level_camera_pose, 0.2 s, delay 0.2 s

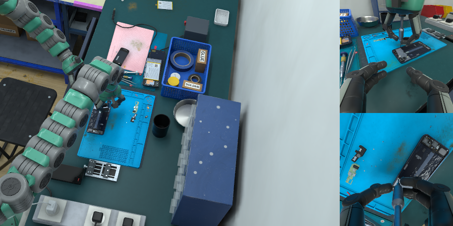R -64 1490 949, 0 100 0, -91 0 -41, 13, tips 0 -16 129, 12 15 130, -12 15 131. L -158 1479 1041, 66 52 -55, -64 0 -77, 40, tips 0 29 145, 12 -28 146, -12 -28 147. Camera 1531, 11 84 53, 99 -13 0
R484873487500600500409500459013t500500500i500500500m500500500 L461870510566552445436500423040t500500500i500500500m500500500

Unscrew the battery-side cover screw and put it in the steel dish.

R484873487500600500402500518013m500500501
